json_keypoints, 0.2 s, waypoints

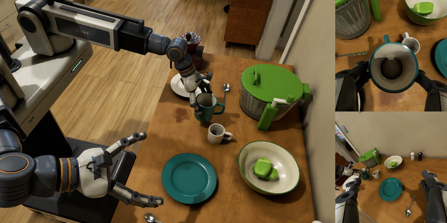R 577 -284 319, 73 52 -44, 46 -85 -24, 126, tips 0 -75 146, 12 74 147, -12 74 147. L 659 141 110, 49 -9 -87, -19 -98 0, 71, tips 0 48 146, 12 -41 147, -12 -39 146. Camera 685 -513 781, -17 64 -75, 97 25 0
{"right": {"points": [489.9, -346.5, 371.9, 543.5, -221.6, 336.6, 611.3, -346.1, 301.3], "thumb": [0.0, -74.9, 145.6], "index": [11.5, 73.6, 146.7], "middle": [-11.5, 73.6, 146.7]}, "left": {"points": [600.8, 151.9, 214.0, 650.7, 96.1, 109.8, 667.7, 185.3, 109.7], "thumb": [0.0, 47.8, 145.5], "index": [11.5, -41.3, 146.5], "middle": [-11.5, -38.9, 146.4]}}

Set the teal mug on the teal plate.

{"right": {"points": [489.6, -346.4, 371.9, 543.3, -221.5, 336.7, 611.1, -346.0, 301.3]}, "left": {"points": [600.3, 146.4, 224.5, 651.7, 97.9, 120.4, 666.0, 172.4, 120.4], "thumb": [0.0, 20.7, 141.7], "index": [11.5, -19.0, 142.7], "middle": [-11.5, -17.8, 142.7]}}
